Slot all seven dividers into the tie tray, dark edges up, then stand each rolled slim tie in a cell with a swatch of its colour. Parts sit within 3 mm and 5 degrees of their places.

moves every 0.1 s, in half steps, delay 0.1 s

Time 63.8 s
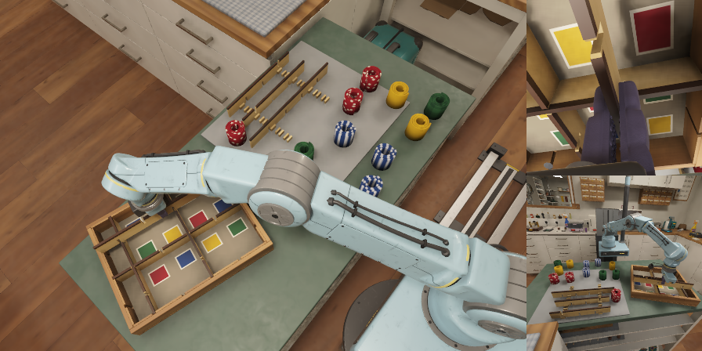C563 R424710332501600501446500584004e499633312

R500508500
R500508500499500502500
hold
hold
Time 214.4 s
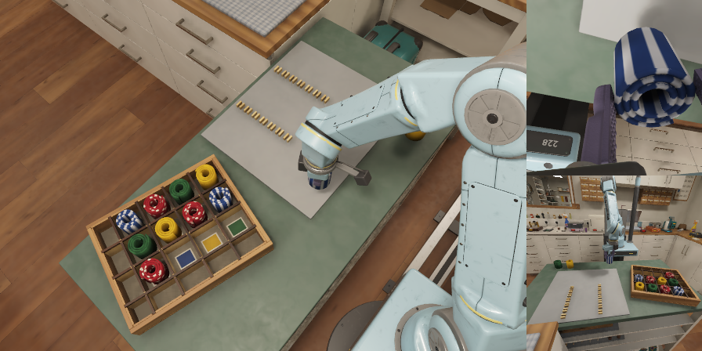C563 R512694341501600501521499598053e555581311

R418502458
R416500457
R416498457
R418498456
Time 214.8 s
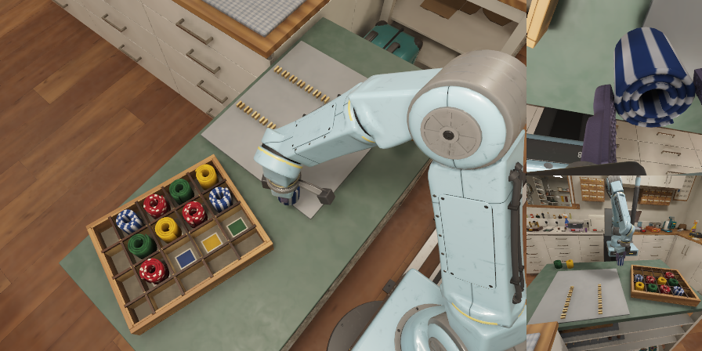C563 R493694331501600501521499598053e543583309

R418498458
R416500457e449522498
R416500457
R416500457
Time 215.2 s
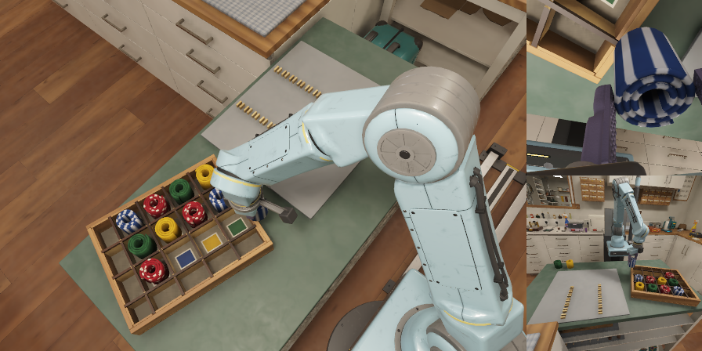C563 R475694322501600501521499598053e531588308

R415500454
R417500455
R416498457
R416498457
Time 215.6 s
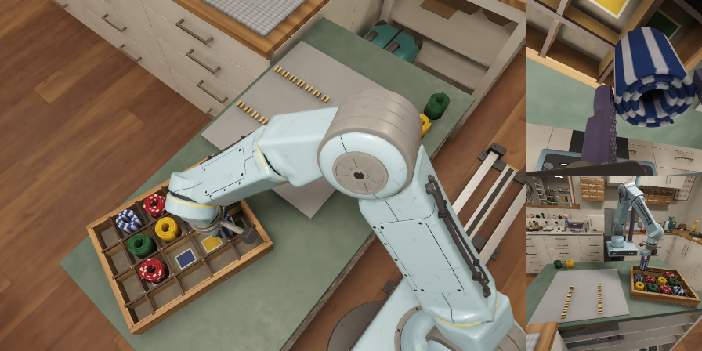C563 R456694312501600501521499598053e518593304

R416502457
R421506459499500502500
R441528469
R465550480
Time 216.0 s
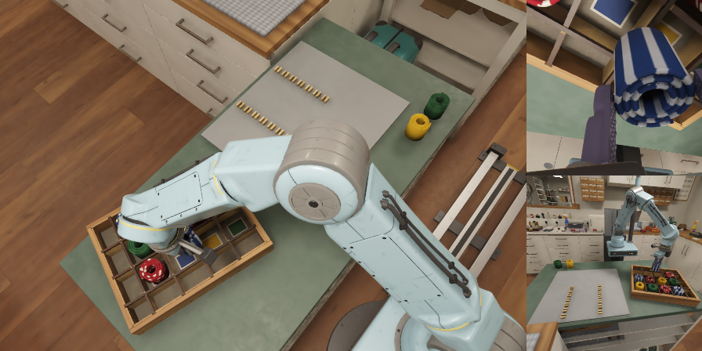C563 R438695303500600501521499598053e506602300

R484562492
R494560498
R500548500
R502534501
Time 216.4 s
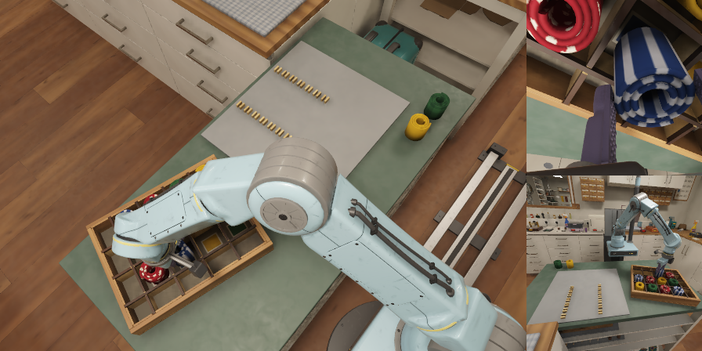C563 R435708301500600500521500598053e500609301

R502518501
hold
hold
R500504500
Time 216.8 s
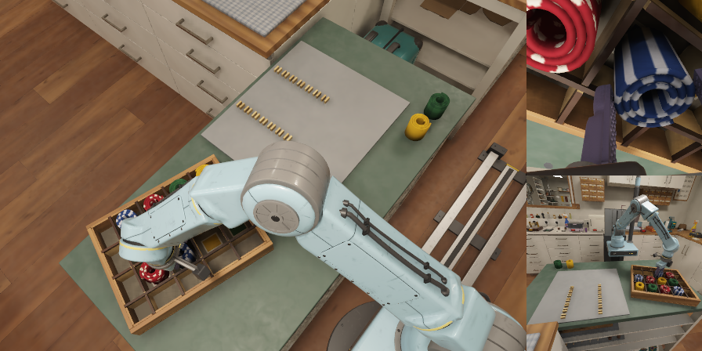C563 R435711301500600501521499598053e499610301

R500508500
R501510498
R501508498
hold
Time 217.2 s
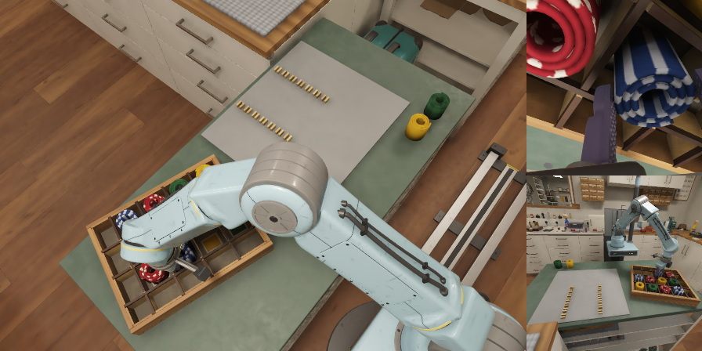C563 R435713301500600501521499598053e499611301

hold
hold
R500500500500500500515
R500500500500500500508
hold
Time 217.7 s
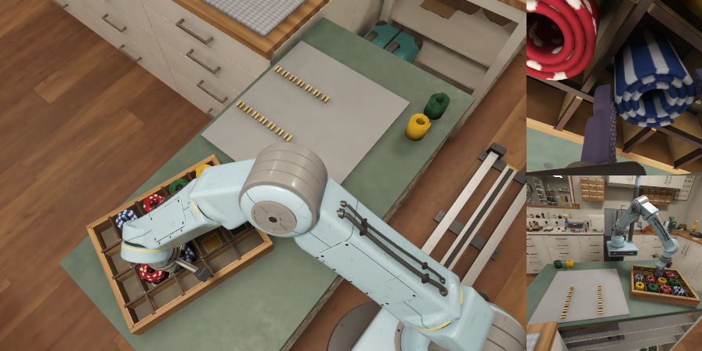C563 R435713301500600501521499598061e499611301

hold
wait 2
R499496497
R500490496
R500478496
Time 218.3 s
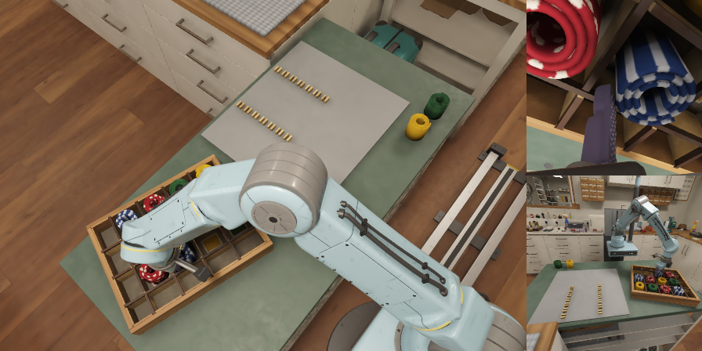C563 R435712300500600501521499598061e499610301

R503466499e514484503
R516460508
R533464519
R556478532
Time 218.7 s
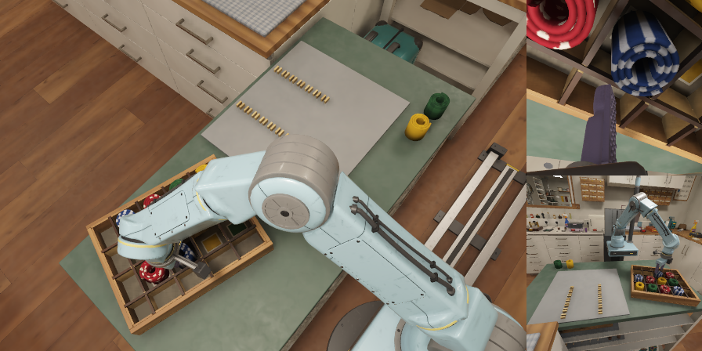C563 R439704302500600501521499598061e504604302

R575494546
R585500552
R586500550
R585500548
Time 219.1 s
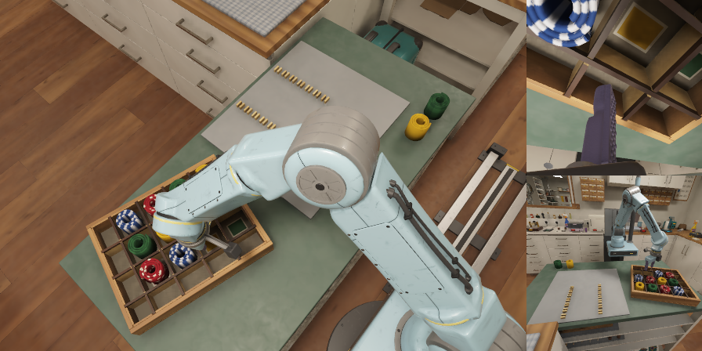C563 R457704313500600501521499598061e516597307

R586500548501500498505
R586500550
R586500550
R584500549498500499497e561484526
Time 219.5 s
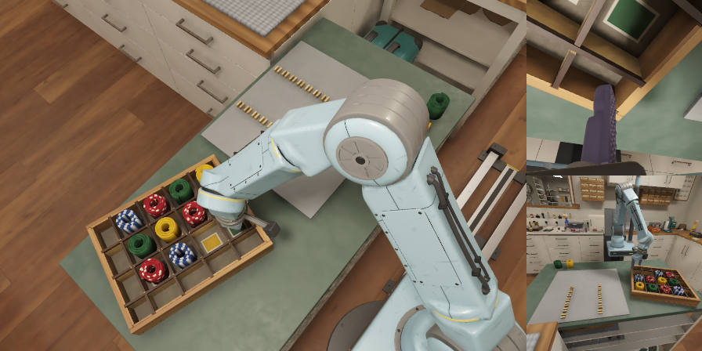C563 R476704323500600501521499598066e528592311

R586500550
R586500550500500500500
R585500548
R585498548
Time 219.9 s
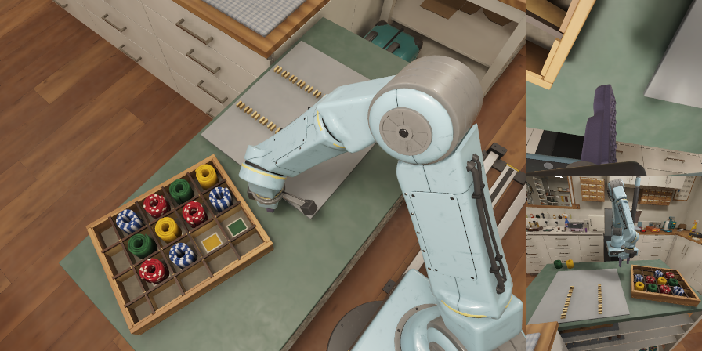C563 R495704334500600501521499598063e542588316

R586500548
R586500550
R585500552500500500504
R586500550e562500517
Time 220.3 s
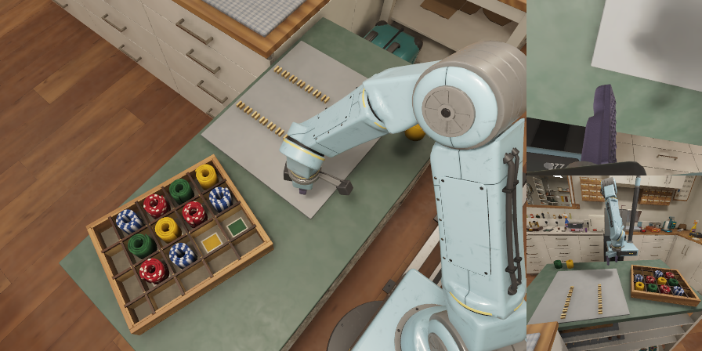C563 R513704345500600500521500598064e555587319

R586500548
R586502550501500498497
R585502552
R586502550
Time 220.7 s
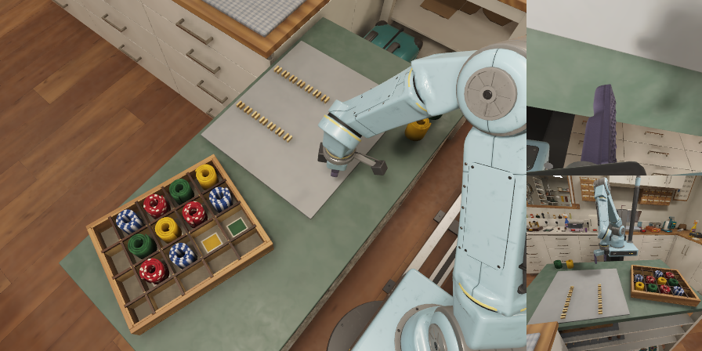C563 R532704356501600501521499598064e567587322

R588500551
R586498550
R586498548
R586500548e565516510
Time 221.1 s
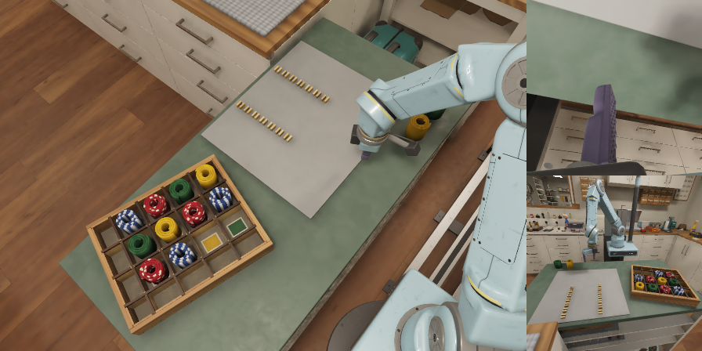C563 R552704367501600501521499598064e580589324

R588500551500500500505
R588500551
R585500548
R585500548500500500497
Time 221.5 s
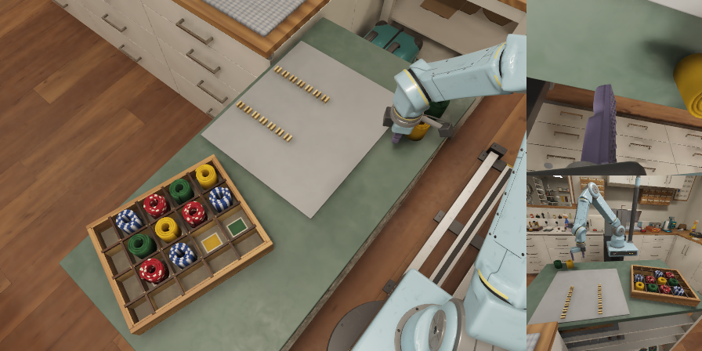C563 R571704378501600500521500598069e593594326

R583502547
R565510538
R544518525
R520526514
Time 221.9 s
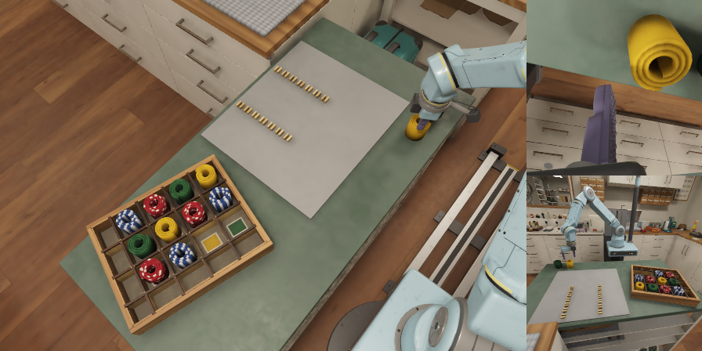C563 R585706386500600500521500598066e601599329

R505528504
R498520499
hold
hold
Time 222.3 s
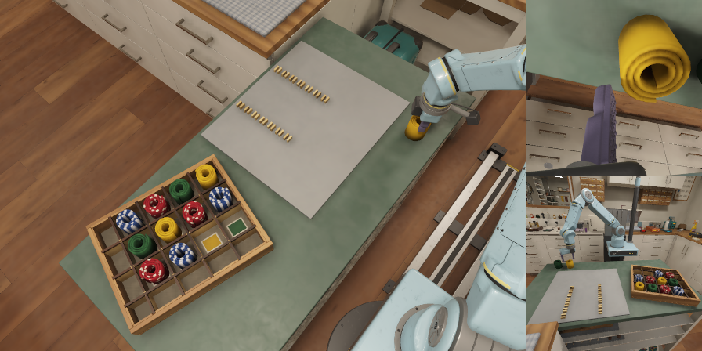C563 R586710387500600500521500598066e602601331

hold
R499508502
R501518503
R501522503
R500520504
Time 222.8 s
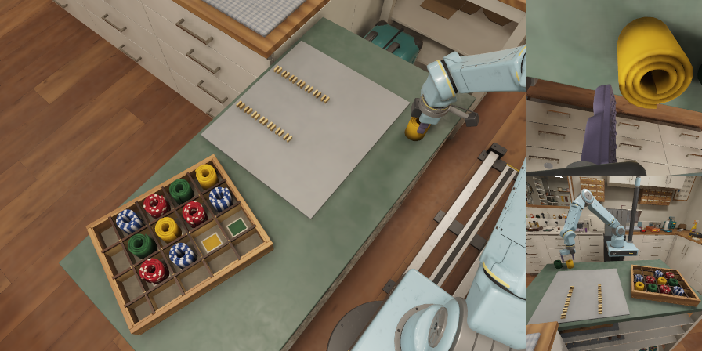C563 R586713387501600500521500598066e602603332

R500516504
R500512504
hold
hold
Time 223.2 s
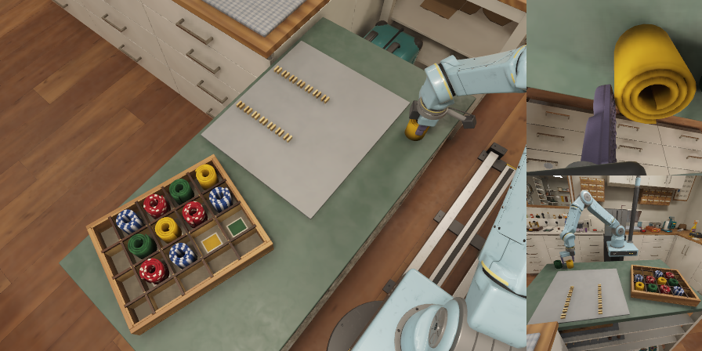C563 R586715388501600500521500598066e602605334

R502500501500502500482
hold
hold
hold
